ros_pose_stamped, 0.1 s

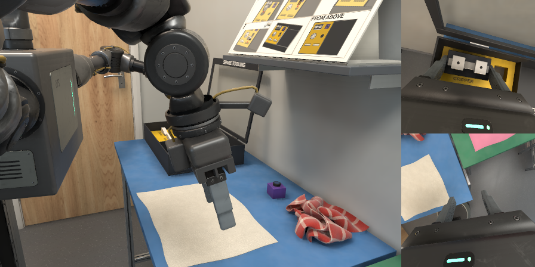R 397 -378 212, 26 0 -97, 0 -100 0, 60. L 579 551 70, 57 8 -82, 15 -99 0, 88. Base. Camera 288 -730 434, 22 93 -30, 97 -23 1
right_pose: {position: {x: 0.3973, y: -0.3783, z: 0.2120}, orientation: {x: 0.991, y: 0.002, z: 0.130, w: 0.001}}
right_gripper: {position: 0.0604}
left_pose: {position: {x: 0.5790, y: 0.5509, z: 0.0705}, orientation: {x: -0.950, y: -0.073, z: -0.301, w: 0.021}}
left_gripper: {position: 0.0878}
base: {forward: 0.0000, left: 0.0000, turn_left: 0.000}

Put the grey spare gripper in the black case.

right_pose: {position: {x: 0.3969, y: -0.3789, z: 0.2120}, orientation: {x: 0.991, y: 0.002, z: 0.131, w: 0.001}}
left_pose: {position: {x: 0.5791, y: 0.5509, z: 0.0673}, orientation: {x: -0.950, y: -0.072, z: -0.303, w: 0.021}}
left_gripper: {position: 0.0727}
